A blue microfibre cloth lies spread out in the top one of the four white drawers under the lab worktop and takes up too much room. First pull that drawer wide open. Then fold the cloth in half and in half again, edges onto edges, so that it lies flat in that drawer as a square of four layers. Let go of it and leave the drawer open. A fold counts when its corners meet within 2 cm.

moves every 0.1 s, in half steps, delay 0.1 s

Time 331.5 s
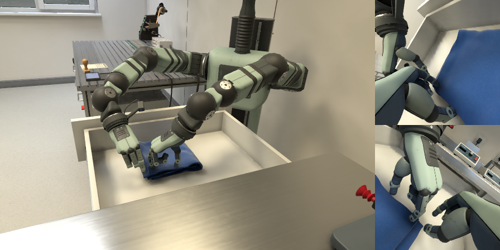C527 R475605388531595494537482409010t513523604i513556605m505536562r492534556e467557483 L491609394505600500599495509033t513492604i512429605m505464563r492466555e568551442

R474476546496502511500 L521472494501502504500
R469474555496502511500 L544468483499506508500
R465472560496502511500 L563466475500510513500
R469474553497502509500 L565470476501508511500
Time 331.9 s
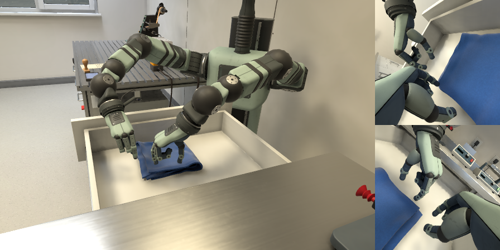C527 R469600397524597491537482409010t513523604i513556605m505536562r492534556e460547494 L494603392503600500600497507033t513492604i512429605m505464563r492466555e572548441

R481482538498502506500 L550478483499506508500
R491490520 L526488492
hold
R501498503
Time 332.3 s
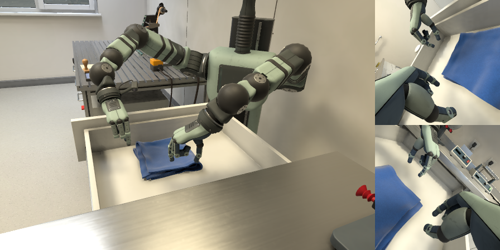C527 R464596405519597489537483409010t513523604i513556605m505536562r492534556e456542502 L504599388497600500600503503033t513492604i512429605m505464563r492466555e582543438

hold
R501498503499500502500 L506500502
L516506489499502502500
L529514472499504502500
